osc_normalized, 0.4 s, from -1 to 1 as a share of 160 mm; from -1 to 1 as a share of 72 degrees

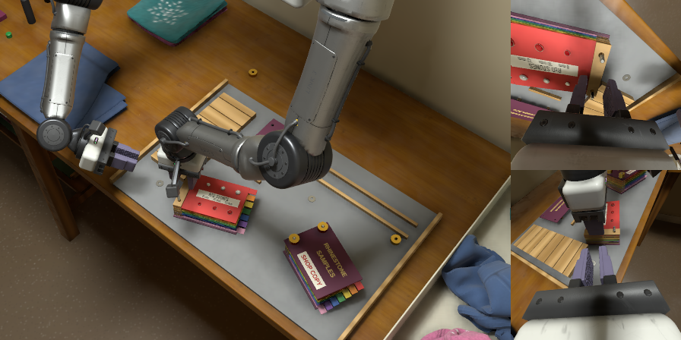R 284 -139 945, -50 78 -38, 84 55 1, 14. L 223 -38 905, 0 0 -100, 40 -92 0, 29. Base. Camera 799 666 2185, -44 -38 -81, -65 76 0

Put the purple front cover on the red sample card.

[-0.552, -0.274, -0.104, 0.049, -0.174, 0.272, 0.57, -0.245, 0.149, 0.168, 0.000, 0.005, 0.263, 0.58, 0.000, 0.000, 0.000]
